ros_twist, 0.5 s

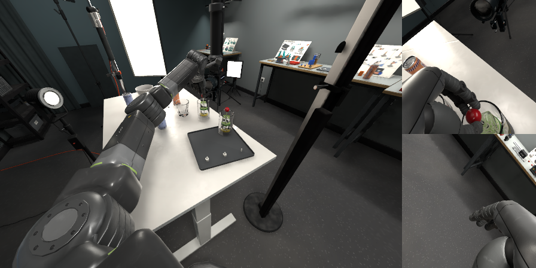R 357 -429 300, 0 0 -100, 100 0 0, 96, tips 15 -12 123, 21 106 124, 4 106 125, -13 107 122, -28 104 102. L 659 522 161, 14 -10 -99, -59 -81 0, 14, tips 16 -31 125, 25 -60 126, 6 -61 126, -10 -43 56, -22 -42 51. Base. Head 39 36. Camera 94 56 462, 59 52 -62, 63 -77 -4

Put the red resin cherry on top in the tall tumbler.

right_twist: {linear: {x: 0.000, y: 0.000, z: 0.000}, angular: {x: 0.00, y: 0.00, z: 0.00}}
right_gripper: {position: 0.096}
right_thumb: {thumb_x: 0.000, thumb_y: 0.000, thumb_z: 0.000}
right_index: {index_x: 0.000, index_y: 0.000, index_z: 0.000}
right_middle: {middle_x: 0.000, middle_y: 0.000, middle_z: 0.000}
right_ring: {ring_x: 0.000, ring_y: 0.000, ring_z: 0.000}
right_little: {little_x: 0.000, little_y: 0.000, little_z: 0.000}
left_twist: {linear: {x: -0.001, y: -0.001, z: -0.019}, angular: {x: 0.00, y: 0.00, z: 0.00}}
left_gripper: {position: 0.000}
left_thumb: {thumb_x: 0.000, thumb_y: 0.000, thumb_z: 0.000}
left_index: {index_x: 0.000, index_y: 0.000, index_z: 0.000}
left_middle: {middle_x: 0.000, middle_y: 0.000, middle_z: 0.000}
left_ring: {ring_x: 0.000, ring_y: 0.000, ring_z: 0.000}
left_little: {little_x: 0.000, little_y: 0.000, little_z: 0.000}
cmd_vel: {linear: {x: 0.000, y: 0.000}, angular: {z: 0.000}}
head: {pan: 0.00, tilt: 0.00}
